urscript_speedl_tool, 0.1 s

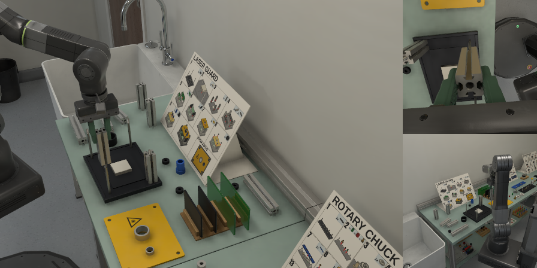R -296 813 1168, 0 100 0, -90 0 -43, 30. Base. Camera 1923, -1 57 82, 100 1 0

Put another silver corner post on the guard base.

speedl(in_tool([0.002, 0.000, 0.011, 0.00, 0.00, 0.00]), a=5)
rq_move(255)
set_base([0.000, 0.000, 0.00])
